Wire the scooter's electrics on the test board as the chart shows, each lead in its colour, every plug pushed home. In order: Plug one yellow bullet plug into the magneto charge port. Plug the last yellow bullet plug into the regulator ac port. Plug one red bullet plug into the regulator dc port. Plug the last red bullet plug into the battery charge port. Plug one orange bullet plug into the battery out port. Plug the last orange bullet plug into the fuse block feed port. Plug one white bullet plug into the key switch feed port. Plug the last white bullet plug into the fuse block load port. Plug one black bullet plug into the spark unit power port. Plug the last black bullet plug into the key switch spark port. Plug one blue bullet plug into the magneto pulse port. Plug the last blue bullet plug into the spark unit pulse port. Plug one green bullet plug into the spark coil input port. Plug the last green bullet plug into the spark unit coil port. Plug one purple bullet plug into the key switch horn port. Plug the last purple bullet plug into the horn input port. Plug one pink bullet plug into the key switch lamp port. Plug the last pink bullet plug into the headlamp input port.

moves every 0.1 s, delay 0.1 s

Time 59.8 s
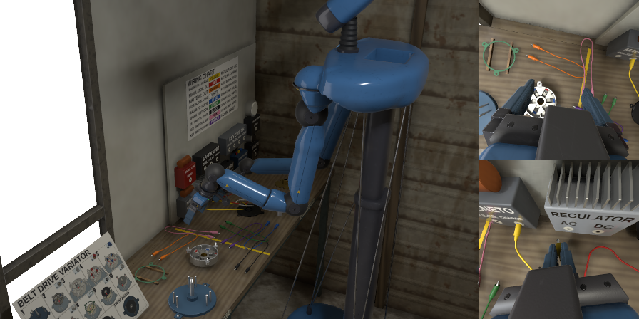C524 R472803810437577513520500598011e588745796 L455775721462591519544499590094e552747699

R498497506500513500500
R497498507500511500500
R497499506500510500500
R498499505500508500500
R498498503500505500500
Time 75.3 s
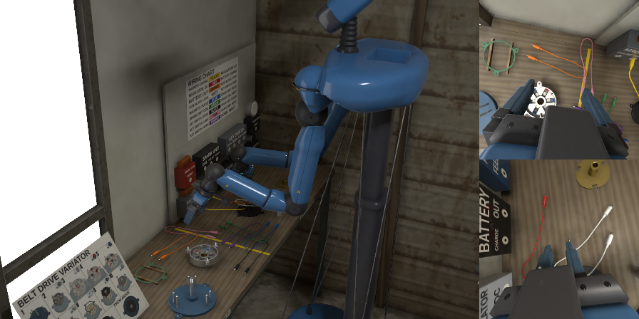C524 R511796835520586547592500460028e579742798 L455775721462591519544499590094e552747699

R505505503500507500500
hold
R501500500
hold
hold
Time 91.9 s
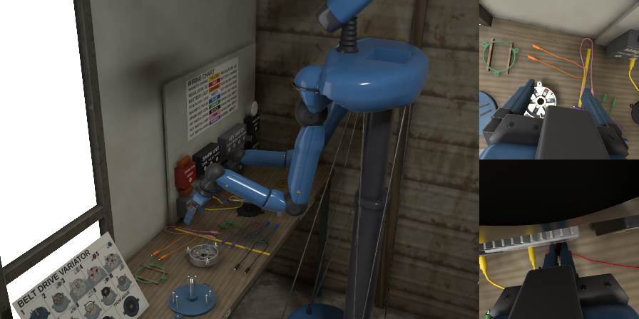C524 R473802828455586522544500590011e577742800 L455775721462591519544499590094e552747699

hold
R500500500500500500515
hold
hold
hold
R500499500
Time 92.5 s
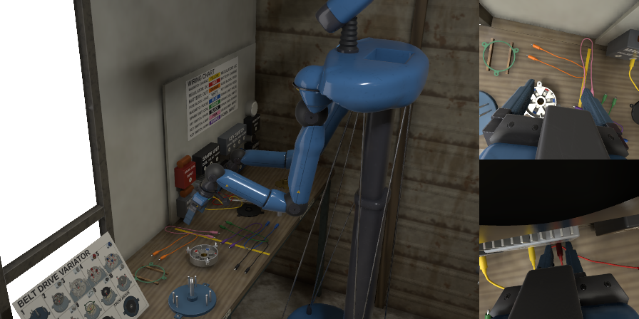C524 R473802828455586522544500590026e577742800 L455775721462591519544499590094e552747699

hold
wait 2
R507493497
R513486495500501500500
R518482496500504500500
R520482500500507500500
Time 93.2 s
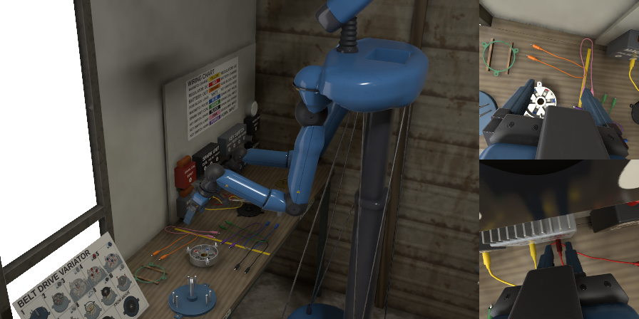C524 R476798827455586523545500589026e583744799 L454775721462591519544499590094e552747699

R520486506500511500500
R518491512501515500500
R516495515501517501500
R515497516501517501500
R514497517501517500500
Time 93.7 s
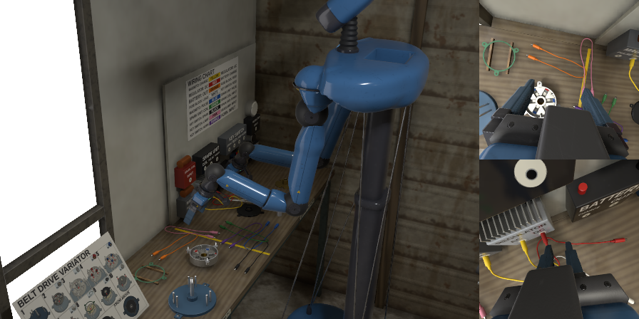C524 R487793832462586534566500575026e588745798 L455775721462591519544499590094e552747699

R514497516501516500500
R513498516501516501500
R513498516500517500500
R513499516500517500500
R513500516501516500500
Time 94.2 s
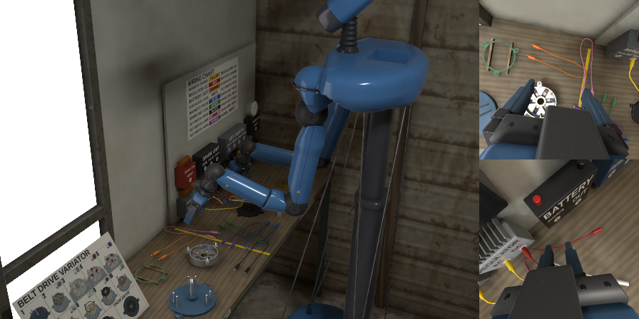C524 R494791841474585545586500550026e588745799 L455775721462591519544499590094e552747699

R513500515501516500500
R512500514500516500500
R513501514500517500500
R513502515500517499500
R512503515500516499500
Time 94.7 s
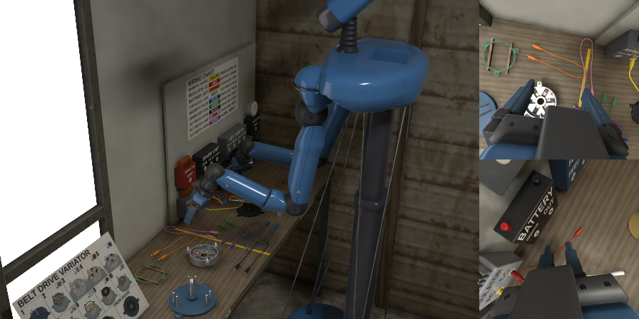C524 R501792850489585552598500521026e585744801 L455775721462591519544499590094e552747699

R512504514500516500500
R512505513500517500500
R512506513499517500500
R512507513499516500500
R511507513499516500500
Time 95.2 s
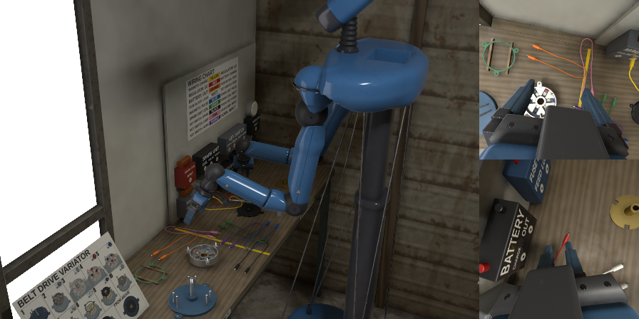C524 R508795858506585551599499489026e580742804 L455775721462591519544499590094e552747699

R511508513499516500500
R510509513499516500500
R509509511499515500500
R508508510500513500500
R506506507500509501500
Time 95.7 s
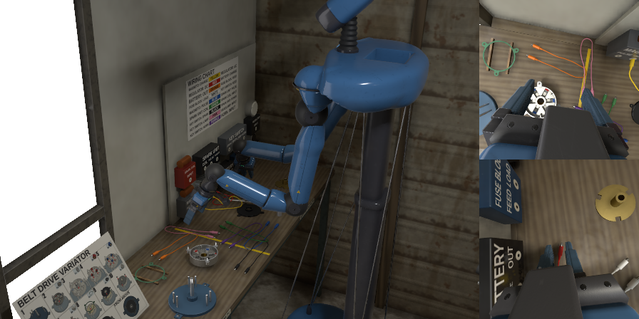C524 R513800865521586546592499460026e574740809 L455775721462591519544499590094e552747699

R503504505499506501500
R502502502
R501500500500501500500
hold
hold
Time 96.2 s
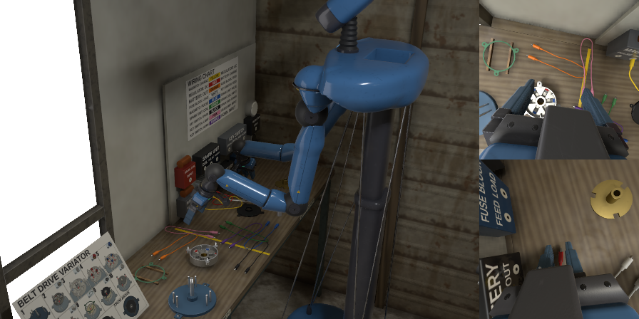C524 R515801866524587544588499453026e573739810 L455775721462591519544499590094e552747699

R498500497500503500500
R496501494500506500500
R494504492501509500500
R492508492501510500500
R493514492500510500500
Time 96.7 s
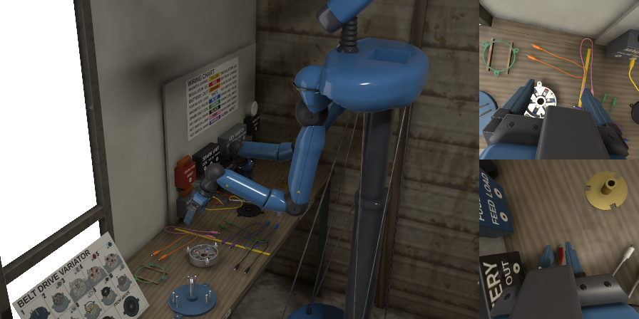C524 R512804863529586541581500442026e568736811 L455775721462591519544499590094e552747699

R495519493500509500500
R497519496500506500500
R499515499
R501508500
hold
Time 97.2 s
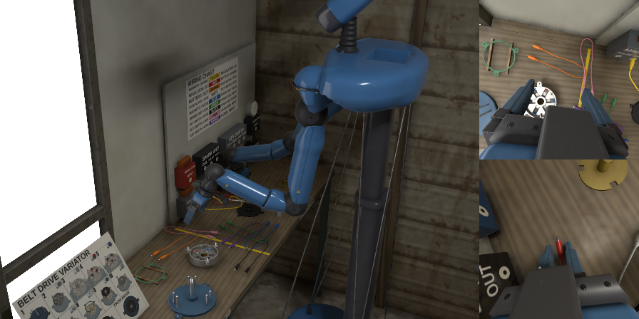C524 R511812861534586538576500435026e561731813 L454775721462591519544499590094e552747699

hold
hold
hold
hold
R500501500
hold
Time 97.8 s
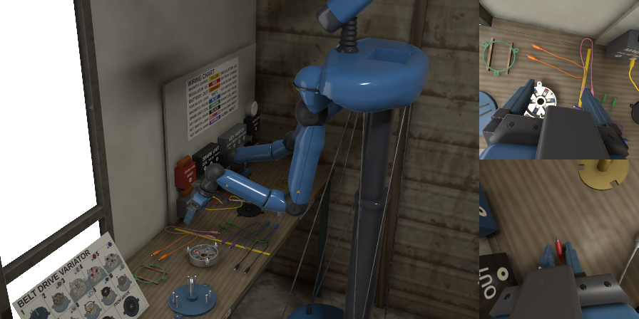C524 R511812861533586538576500435026e561732813 L455775721462591519544499590094e552747699

hold
R500500500
R500501500
hold
hold
R500501500
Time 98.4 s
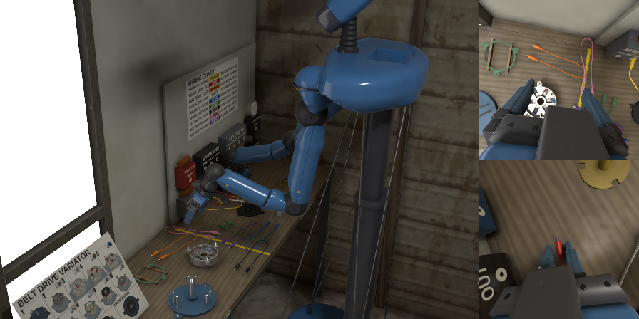C524 R511813861533586538576500435026e560731813 L455775721462591519544499590094e552747699

hold
R500500500
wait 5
R500500500500500500474
hold
hold
hold
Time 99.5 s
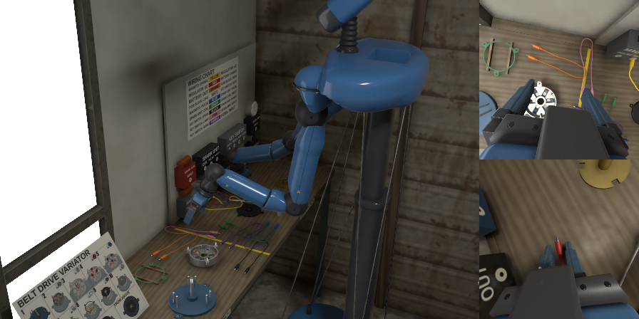C524 R511813861533586538576500435021e560731813 L455775721462591519544499590094e552747699

R501500500
hold
hold
hold
R500495500500497500500
R500491500500494500500
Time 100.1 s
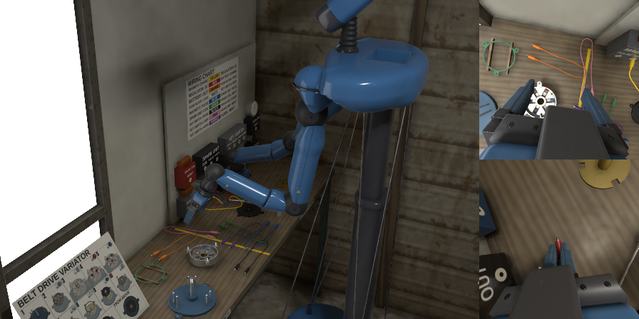C524 R511813861533586538576500435011e561732812 L455775721462591519544499590094e552747699

R500489500500491500500
R500488500500489500500
R499490499500487500500
R497492499500486500500
R497493498500485500500
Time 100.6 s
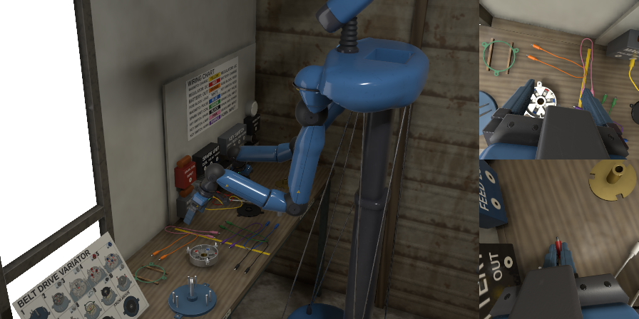C524 R510807861524586544588500452011e570738809 L455775721462591519544499590094e552747699

R496494498500485500500
R496495497500486500500
R495495496500486500500
R495495496501486500500
R495495495501486500500
